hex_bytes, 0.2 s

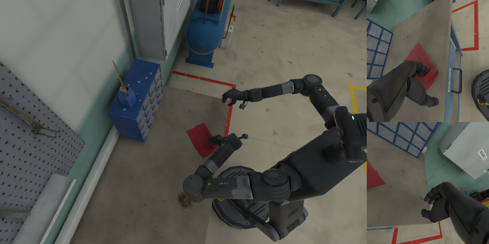R 326 1052 720, -11 99 8, -79 -13 61, 22, tips 15 28 125, 21 65 125, 4 65 125, -12 66 122, -28 68 109. L 256 1123 431, 0 97 -25, 43 -23 -88, 80, tips 15 1 125, 21 -94 126, 4 -94 126, -13 -94 121, -27 -94 107. Camera 1169, 3 88 48, 100 -4 0

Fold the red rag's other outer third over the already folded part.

8037FD7FD800800800C5980080080080080080080080080080080080080080080082F7FB82080C89C7CB2AC800800800800800800800800800800800800800800800
